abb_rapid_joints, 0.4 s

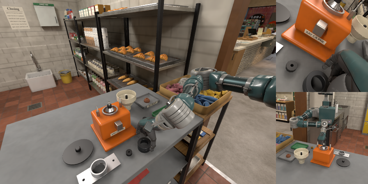R joints 78 27 -91 123 40 -96 111, 465 30 37, 3 14 -99, 97 -26 0, 49, tips 15 3 124, 15 90 125, 6 44 74, -10 41 66, -21 39 59. Torso joints 647. Base. Camera 262 326 467, 55 -69 -48, -79 -62 -1
MoveAbsJ [78.2,27.4,-91.4,123.1,40.2,-96.1,111.4], vmax, fine, tool0;
g_MoveTo 49.1;
Set_thumb [14.7,2.8,124.3];
Set_index [14.6,90.1,125.2];
Set_middle [6.2,43.8,74.0];
Set_ring [-10.1,40.6,65.6];
Set_little [-21.1,39.2,59.3];
Set_torso [646.8];
Set_base [0.0,0.0,0.0];

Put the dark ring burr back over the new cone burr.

MoveAbsJ [77.0,27.5,-92.4,122.8,38.4,-95.3,111.7], vmax, fine, tool0;
g_MoveTo 48.8;
Set_thumb [14.7,2.9,124.4];
Set_index [14.8,89.4,125.2];
Set_middle [6.1,43.9,73.6];
Set_ring [-10.2,40.6,65.7];
Set_little [-21.6,39.1,59.4];
Set_base [0.1,-0.1,0.0];
